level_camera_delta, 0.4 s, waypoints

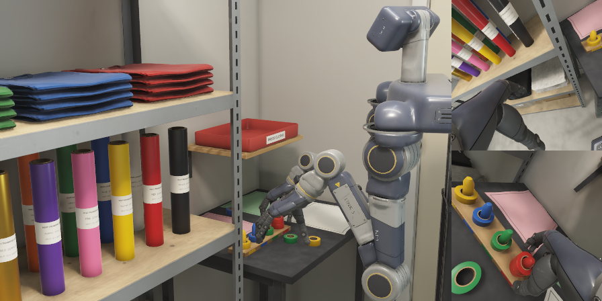R 170 681 1884, 0 100 0, -97 0 26, 69, tips 15 5 124, 24 89 126, 6 89 126, -10 40 62, -21 40 56. L 140 544 1357, 0 100 0, 97 0 -26, 96, tips 15 12 123, 21 -106 124, 4 -106 125, -13 -107 122, -28 -104 102. Base. Camera 1490, 0 22 97, 100 2 0

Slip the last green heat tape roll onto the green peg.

R500499500500500500495t500503500i499496499m500496499r500500504l501499503 L500500500 B500500500
